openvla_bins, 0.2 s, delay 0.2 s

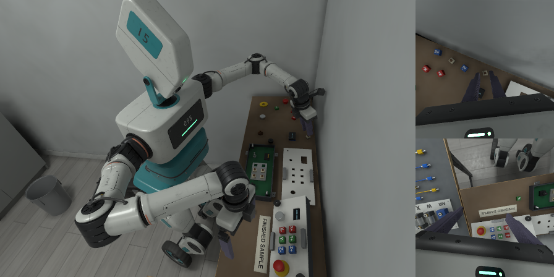R 96 277 723, 16 73 67, 53 -63 57, 128. L 466 -38 1154, 41 62 67, 28 62 -74, 28. Base. Camera 868, -16 -73 -67

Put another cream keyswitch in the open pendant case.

128 128 128 128 128 128 255 129 129 128 128 128 128 55 128 128 128
